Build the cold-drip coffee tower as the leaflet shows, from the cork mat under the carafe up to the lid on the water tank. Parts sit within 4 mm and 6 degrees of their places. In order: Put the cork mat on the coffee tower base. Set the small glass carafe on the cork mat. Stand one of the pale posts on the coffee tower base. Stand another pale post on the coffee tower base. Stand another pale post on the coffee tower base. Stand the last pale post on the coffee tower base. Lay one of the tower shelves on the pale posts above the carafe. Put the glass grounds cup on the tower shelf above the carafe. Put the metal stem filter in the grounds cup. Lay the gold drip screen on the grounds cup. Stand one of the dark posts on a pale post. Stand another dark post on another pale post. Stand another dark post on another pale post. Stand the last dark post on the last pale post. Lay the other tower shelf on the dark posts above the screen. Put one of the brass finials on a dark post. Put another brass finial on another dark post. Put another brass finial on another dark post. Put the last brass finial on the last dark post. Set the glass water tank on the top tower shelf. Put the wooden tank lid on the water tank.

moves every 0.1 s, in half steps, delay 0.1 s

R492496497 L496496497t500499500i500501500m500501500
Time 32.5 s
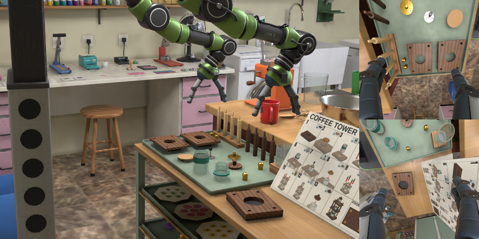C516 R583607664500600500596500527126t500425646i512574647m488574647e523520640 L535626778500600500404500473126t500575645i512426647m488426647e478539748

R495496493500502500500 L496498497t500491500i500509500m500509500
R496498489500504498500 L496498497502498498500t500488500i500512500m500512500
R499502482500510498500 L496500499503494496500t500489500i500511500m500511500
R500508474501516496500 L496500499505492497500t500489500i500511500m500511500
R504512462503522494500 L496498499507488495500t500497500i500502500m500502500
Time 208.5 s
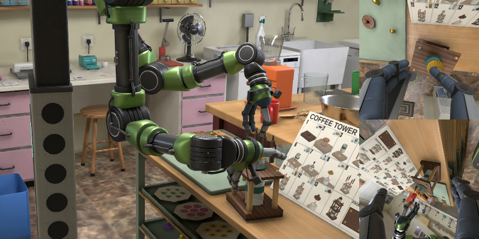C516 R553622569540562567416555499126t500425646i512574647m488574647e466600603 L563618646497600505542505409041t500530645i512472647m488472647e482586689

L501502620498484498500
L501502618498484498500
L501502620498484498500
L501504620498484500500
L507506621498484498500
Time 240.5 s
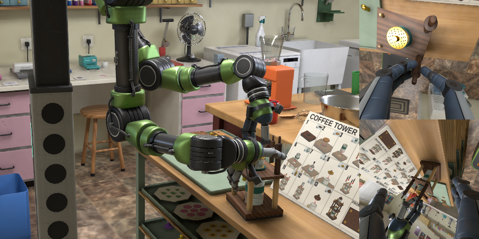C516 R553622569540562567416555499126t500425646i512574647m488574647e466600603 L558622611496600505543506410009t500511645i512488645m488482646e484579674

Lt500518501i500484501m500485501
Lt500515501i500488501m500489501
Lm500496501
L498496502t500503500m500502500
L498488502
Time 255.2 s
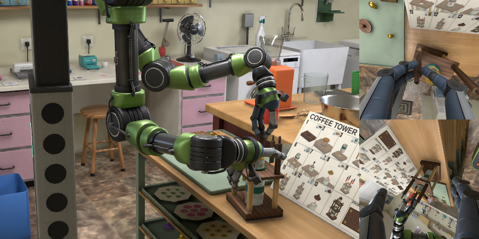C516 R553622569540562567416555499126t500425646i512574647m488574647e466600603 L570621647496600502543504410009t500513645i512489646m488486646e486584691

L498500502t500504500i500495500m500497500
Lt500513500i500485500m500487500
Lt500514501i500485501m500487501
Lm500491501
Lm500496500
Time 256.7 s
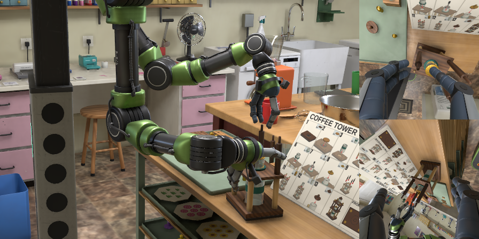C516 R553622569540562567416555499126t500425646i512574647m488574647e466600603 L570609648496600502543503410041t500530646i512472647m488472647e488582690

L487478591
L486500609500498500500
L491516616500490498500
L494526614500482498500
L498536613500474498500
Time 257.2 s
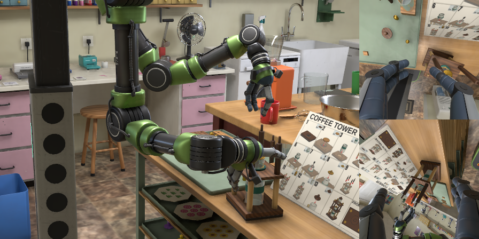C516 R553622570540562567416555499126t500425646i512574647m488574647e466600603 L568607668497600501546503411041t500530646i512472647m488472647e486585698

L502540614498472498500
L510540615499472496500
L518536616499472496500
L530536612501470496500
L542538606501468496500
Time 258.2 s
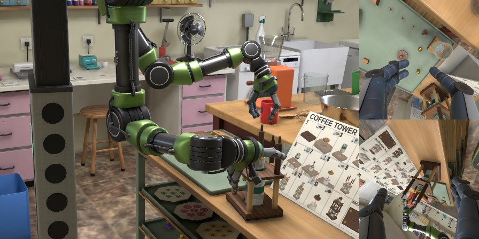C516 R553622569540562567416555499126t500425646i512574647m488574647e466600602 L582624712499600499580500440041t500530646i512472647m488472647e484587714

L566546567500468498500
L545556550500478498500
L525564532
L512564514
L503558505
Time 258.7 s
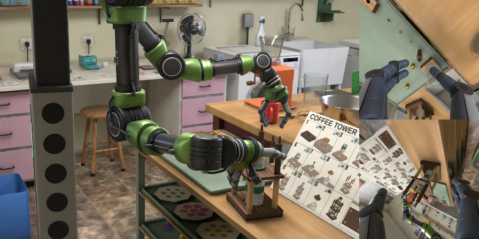C516 R553622570540562567416555499126t500425646i512574647m488574647e466600603 L595637726499600499591501458041t500530646i512472647m488472647e494579719

L500552500
L496552497
L496552497
L495550495
L496540497
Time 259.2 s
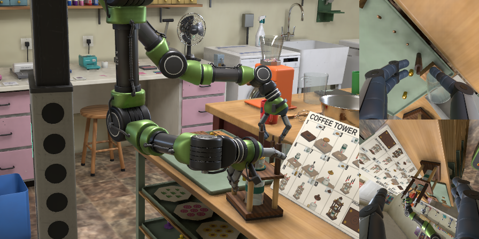C516 R553622570540562567416555499126t500425646i512574647m488574647e466600603 L596649726500600500591500458041t500530646i512472647m488472647e496578719

L496530497
L498516500
hold
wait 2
Lt500494500i500505500m500505500
hold
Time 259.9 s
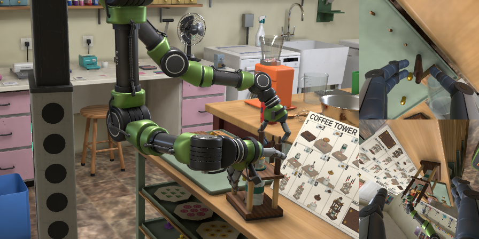C516 R553622570540562567416555499126t500425646i512574647m488574647e466600603 L596655725500600500591500458041t500530646i512472647m488472647e497577719

Lt500494500i500505500m500505500
Lt500494500i500505500m500505500
Lt500494500i500505500m500505500
Lt500494500i500505500m500505500
Lt500494500i500505500m500505500
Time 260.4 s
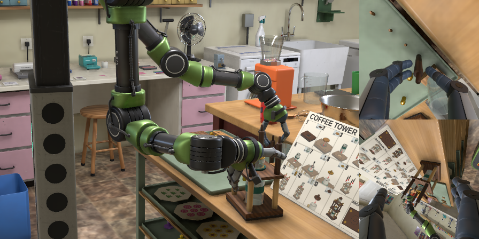C516 R553622570540562567416555499126t500425646i512574647m488574647e466600603 L596655725500600500591500458024t500520646i512479647m488479647e497577719

Lt500494500i500505500m500505500
Lt500494500i500505500m500505500
Lt500494500i500505500m500505500
Lt500499500i500505500m500501500
Lt500495498i500503499m500504499
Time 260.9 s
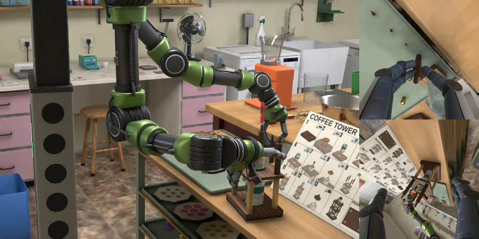C516 R553622570540562567416555499126t500425646i512574647m488574647e466600603 L596655725500600500591500458010t500513646i512486647m488485647e497577719

Lt500487494i500508496m500510496
Lt500480489i500514493m500516493
Lt500479489i500515493m500517492
Lm500518493
Li500515494
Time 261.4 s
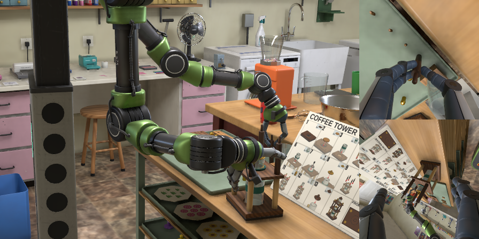C516 R553622570540562567416555499126t500425646i512574647m488574647e466600603 L596655725500600500591500458006t500510645i512488646m488486647e497577719

hold
Lt500481490m500518492
hold
L498494500
L498488500
L498482500
L498478502
L496470501
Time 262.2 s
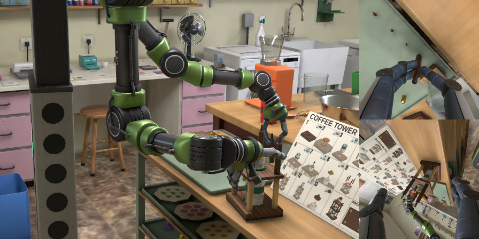C516 R553622570540562567416555499126t500425646i512574647m488574647e466600603 L596653725500600500591500458006t500510645i512488646m488486647e497577719

L496460501
L487446496500502500500
L469434489500508500500
L451424478500514500500
L434418469500518500500
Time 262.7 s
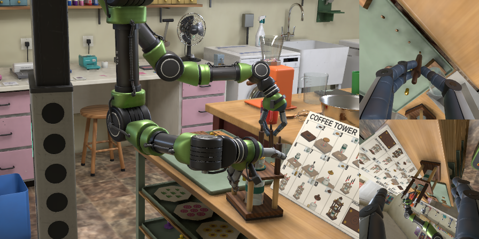C516 R553622570540562567416555499126t500425646i512574647m488574647e466600603 L593642724500600500590500456006t500510645i512488646m488486647e493580718

L426418458500520500500
L424426445500522502500
L426436429500524502500
L430446418500526502500
L434454410500526502500
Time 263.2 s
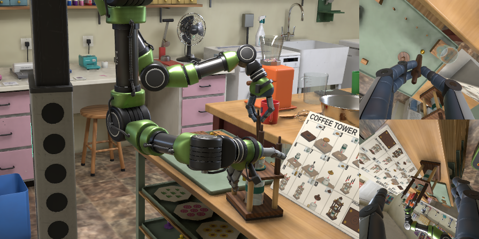C516 R553622570540562567416555499126t500425646i512574647m488574647e466600602 L578626713501600500582500442006t500510645i512488646m488486647e480589714

L438460407500526502500
L438464405500526502500
L436468405498526502500
L434470406498526502500
L432468408498526502500
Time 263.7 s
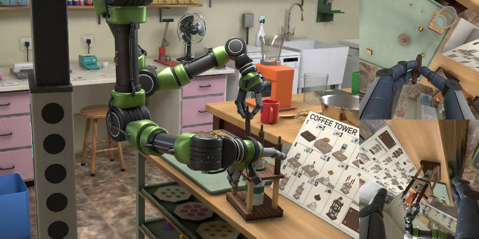C516 R553622569540562567416555499126t500425646i512574647m488574647e466600602 L564618693500600500569500428006t500510644i512488646m488486647e472593708

L434468408500528502500
L439468403500528500500t500482492m500518492
L448472396500526502500
L459474388502520502500
L474478384503516505500
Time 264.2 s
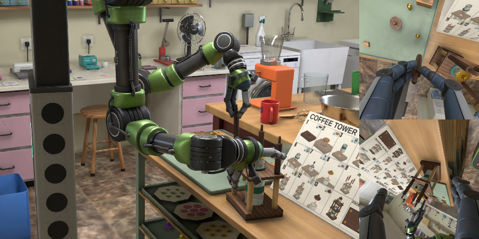C516 R553622569540562567416555499126t500425646i512574647m488574647e466600602 L552612671500600501553501415006t500510645i512488646m488486647e467595703

L485484380505514505500
L493492383505514505500
L495498392503512505500
L497510416502508502500
L498524447
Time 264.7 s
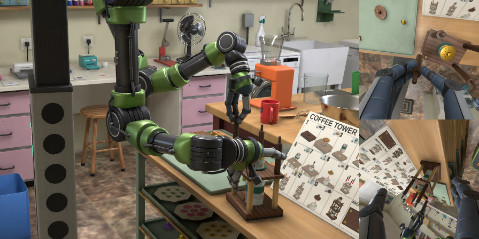C516 R553622569540562567416555499126t500425646i512574647m488574647e466600602 L549610646497600505544506410006t500510645i512488646m488486647e473591693

L498534473
L499530492
L498522500
hold
hold
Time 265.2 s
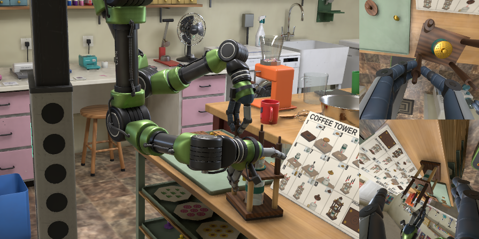C516 R553622570540562567416555499126t500425646i512574647m488574647e466600603 L549616641497600505543506410006t500510645i512488646m488486647e473591690

L498500500
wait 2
L497502504
L497504504
L497506504502500500500
L498506502
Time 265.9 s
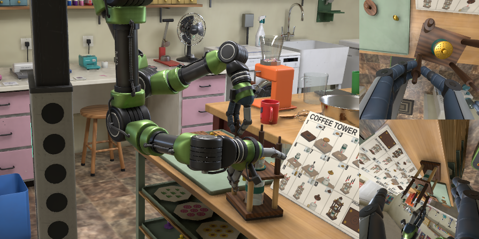C516 R553622569540562567416555499126t500425646i512574647m488574647e466600603 L550616641497600505543506410006t500510645i512488646m488486647e472591690

L498508502
L500508502
hold
hold
hold
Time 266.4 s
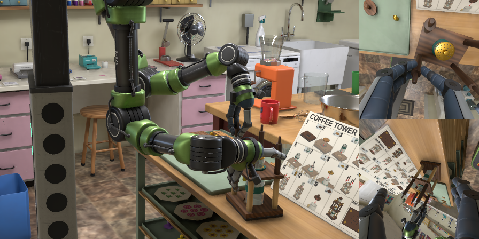C516 R553622569540562567416555499126t500425646i512574647m488574647e466600603 L550618641496600506543507410006t500510645i512488646m488486647e472591690

L496500501
L494502501
L494506501
L496508501t500483491m500519491
L496510501
L496512501
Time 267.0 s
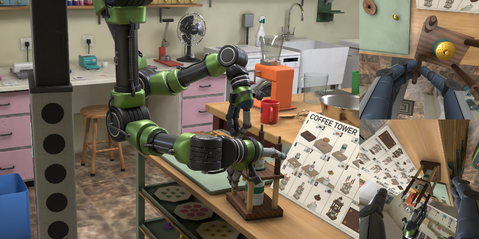C516 R553622569540562567416555499126t500425646i512574647m488574647e466600603 L549619641496600506543507410006t500510645i512488646m488486646e471591691

L496512501
L495512503
L495508503
hold
L498502502
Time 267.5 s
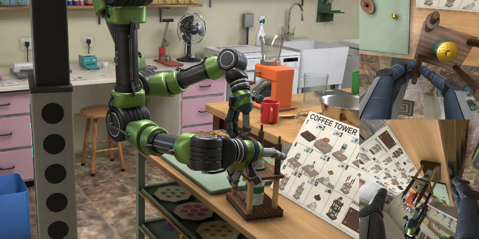C516 R553622569540562567416555499126t500425646i512574647m488574647e466600603 L549622641497600506543507410006t500510645i512488646m488487646e470592691

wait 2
L498500502t500487494i500511495m500514494
Lt500496498i500504498m500505498
L498498502t500501500i500499500m500499500
Lt500502500i500498500m500498500
Lt500503500i500497500m500497500
Lt500503500i500496500m500496500
Lt500514500i500487500m500488500
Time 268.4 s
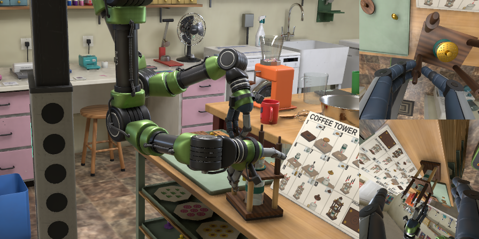C516 R553622569540562567416555499126t500425646i512574647m488574647e466600603 L549622641496600506543507410012t500513645i512485646m488484647e471592691

Lt500515501i500486501m500488500
Li500490501m500492500
Li500496500
Lt500504500i500497500m500497500
L498490502t500511500i500490500m500490500
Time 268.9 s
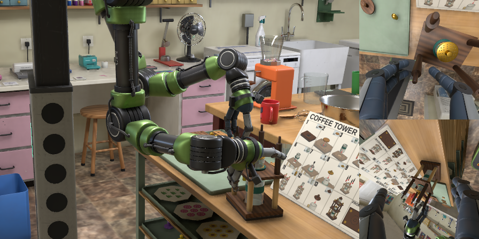C516 R553622569540562567416555499126t500425646i512574647m488574647e466600603 L549622641496600506543507410039t500528646i512472647m488472647e471592691

L498480502t500515500i500486500m500486500
L496462501i500488500m500488500
L496450501
L496430499
L495422505
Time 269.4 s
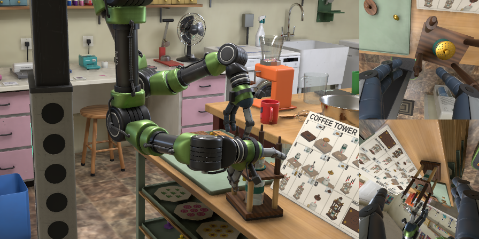C516 R553622569540562567416555499126t500425646i512574647m488574647e466600603 L549617641497600506543507410068t500543646i512458647m488458647e472591690

L493430531
L488450563
L484472597
L481490614500500500500
L484512621
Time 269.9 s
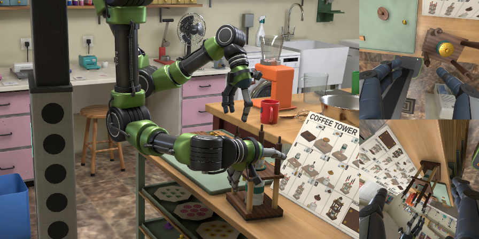C516 R553622569540562567416555499126t500425646i512574647m488574647e466600603 L548604650497600506543506410070t500544646i512457647m488457647e474591692

L487532617500500500500
L490546614498500500500
L490550610
L488550613
L485550617498500498500
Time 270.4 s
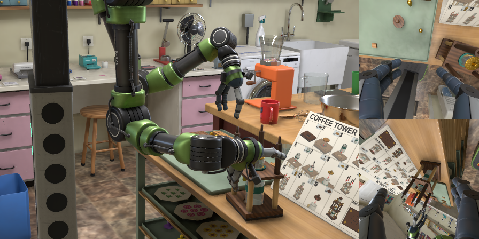C516 R553622569540562567416555499126t500425646i512574647m488574647e466600602 L545610675497600504543505410070t500544646i512457647m488457647e465595703

L483550619
L483552615
L486552611500500500500
L490552610
L492550614498500498500
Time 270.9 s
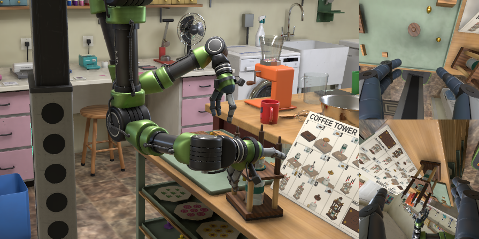C516 R553622570540562567416555499126t500425646i512574647m488574647e466600602 L543622700498600503543503410070t500544646i512457647m488457647e456598710

L491548616
L493548618498500498500
L493548618
L493548616
L489546616500500500500
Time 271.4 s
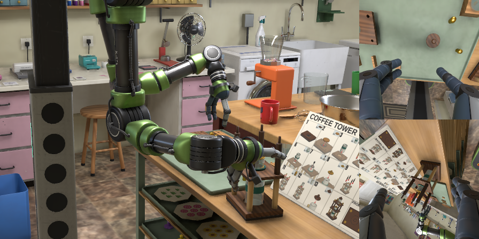C516 R553622570540562567416555499126t500425646i512574647m488574647e466600602 L541633725499600501543501410070t500544646i512457647m488457647e455598715

L484546613498500498500
L478548612
L474546613
L472542613
L470536613
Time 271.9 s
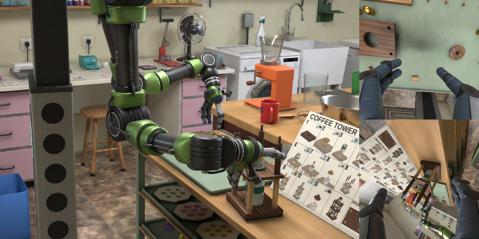C516 R553622570540562567416555499126t500425646i512574647m488574647e466600602 L538643750500600500543499410070t500544646i512457647m488457647e457597722

L470530613
L467528614
L463528616
L461526617
L461524613
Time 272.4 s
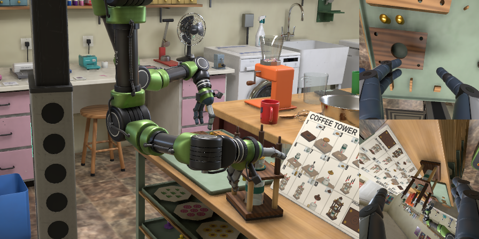C516 R553622570540562567416555499126t500425646i512574647m488574647e466600602 L532651775500600500543500410070t500544646i512457647m488457647e461594732

L466522600
L471524580
L479532557
L485538540
L490536523
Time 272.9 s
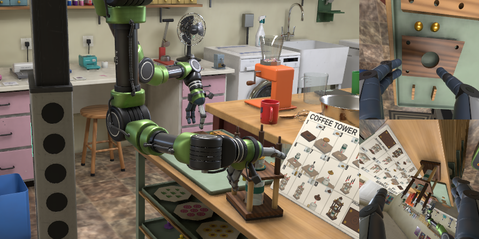C516 R553622570540562567416555499126t500425646i512574647m488574647e466600602 L525657796500600500543499410070t500544646i512457647m488457647e464588745

L494530511
L495518505
hold
hold
hold
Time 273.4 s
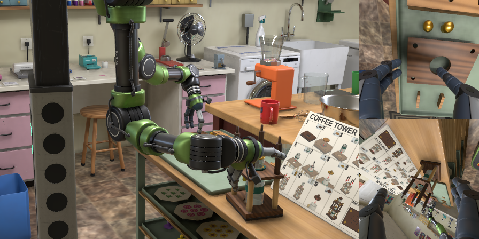C516 R553622570540562567416555499126t500425646i512574647m488574647e466600602 L523663799500600500543500410070t500544646i512457647m488457647e466586748

L500506500
L500512502
L499518504
L499520504
L500522502
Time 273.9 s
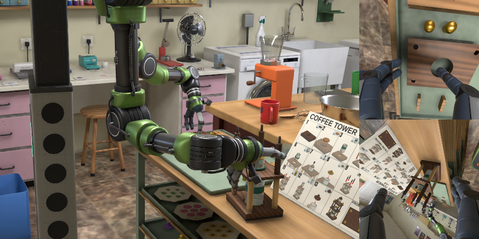C516 R553622570540562567416555499126t500425646i512574647m488574647e466600602 L524666800500600500543500410070t500544646i512457647m488457647e466585749

L498522500
L496518497
L496514499
hold
hold
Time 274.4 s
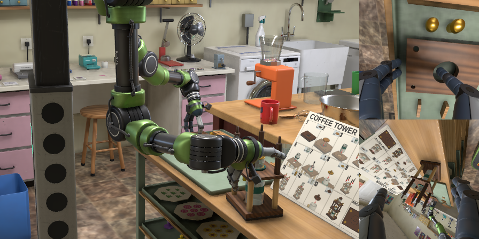C516 R553622570540562567416555499126t500425646i512574647m488574647e466600602 L523670800500600500543500410070t500544646i512457647m488457647e467584751

hold
Lt500496500i500504500m500504500
Lt500488500i500512500m500512500
Li500512500m500512500
Lt500488500i500512500m500512500
Lt500501500i500508500m500508500
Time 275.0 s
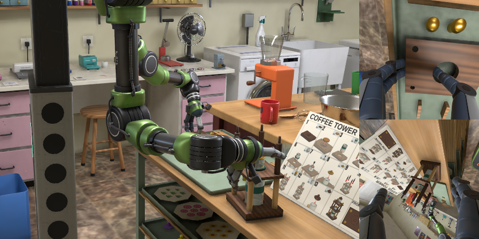C516 R553622570540562567416555499126t500425646i512574647m488574647e466600602 L523670800500600500543500410050t500534646i512467647m488467647e468584751

Lt500491498i500506499m500506499
Lt500481495i500512497m500512497
Lt500472491i500516495m500516495
Lt500474492i500517495m500517495
Lt500475492i500520495m500520495
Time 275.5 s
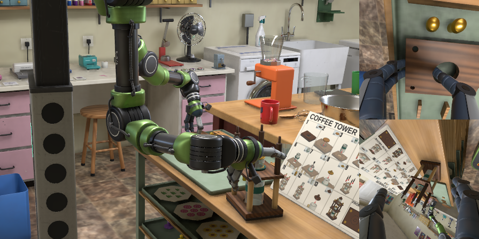C516 R553622570540562567416555499126t500425646i512574647m488574647e466600602 L523670800500600500543500410047t500532645i512468647m488468647e468584751

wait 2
L498494500
L500490500
L500484500
L500482500
L498480500
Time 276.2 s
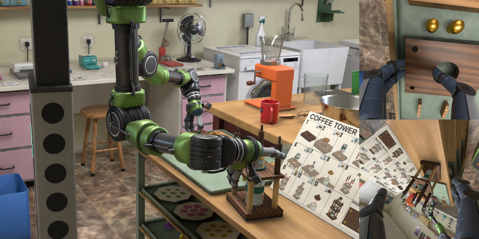C516 R553622570540562567416555499126t500425646i512574647m488574647e466600602 L524669800500600500543500410047t500532645i512468647m488468647e467584751

L500480500
L498480500
L498482498
hold
hold
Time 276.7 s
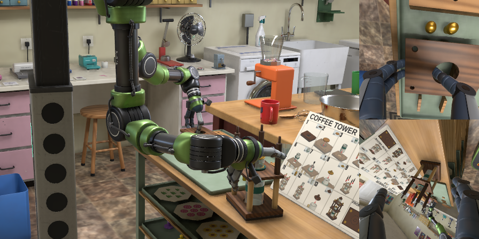C516 R553622570540562567416555499126t500425646i512574647m488574647e466600602 L524665800500600500543500410047t500532645i512468647m488468647e467585750

L498496500
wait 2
L501490496
L503480492
L507464485
L510450477
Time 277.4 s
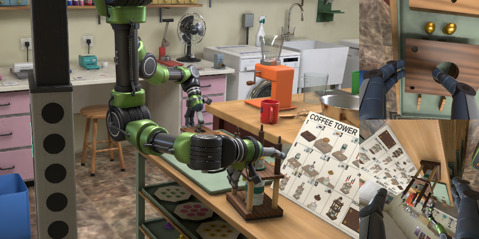C516 R553622570540562567416555499126t500425646i512574647m488574647e466600602 L524664800500600500543500410047t500532645i512468647m488468647e466585749

L517446460
L522450441
L524452425
L524454415
L524452413
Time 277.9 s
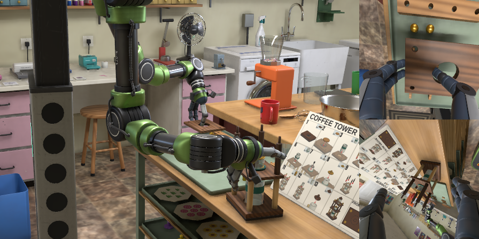C516 R553622570540562567416555499126t500425646i512574647m488574647e466600602 L528653791500600501543500410047t500532645i512468647m488468647e464590741

L527452411
L529452411
L531454410
L529454409
L527452409
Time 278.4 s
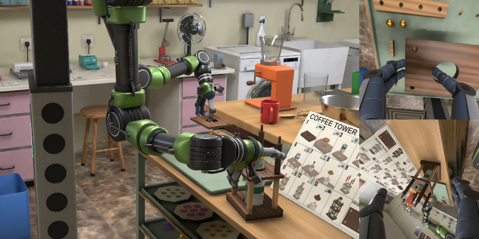C516 R553622570540562567416555499126t500425646i512574647m488574647e466600602 L534643771500600501543501410047t500532645i512468647m488468647e462594731

L523452408
L521450408498502500500
L517450410498504500500
L514450411498508500500
L512448411498508500500
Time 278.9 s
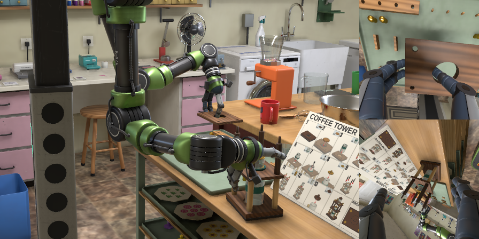C516 R553622570540562567416555499126t500425646i512574647m488574647e466600602 L540633752500600501542501409047t500532645i512468647m488468647e460596723

L510448411500510500500
L509446408500508500500
L509446406500508500500
L509446404498508500500
L509448404498510500500
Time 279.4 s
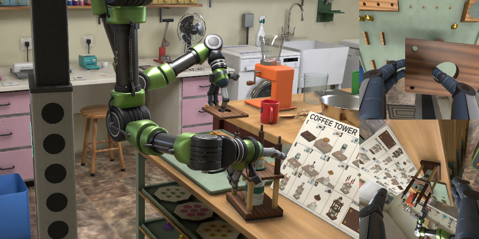C516 R553622570540562567416555499126t500425646i512574647m488574647e466600602 L543622732500600501536501407047t500532645i512468647m488468647e461596718

L511446407498510500500
L511446409500508500500
L513450409500508500500t500477493i500521494m500521494
L513456407500508502500
L511462407498508502500
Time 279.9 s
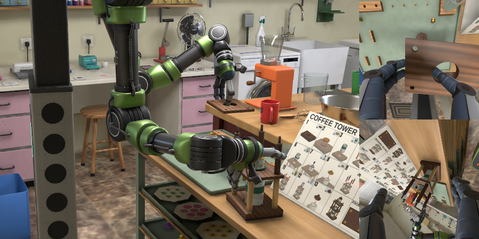C516 R553622570540562567416555499126t500425646i512574647m488574647e466600602 L545610711500600502530502405047t500532645i512468647m488468647e466595714

L509466406498506500500
L511474405498504500500
L514480401
L518488400
L518494400
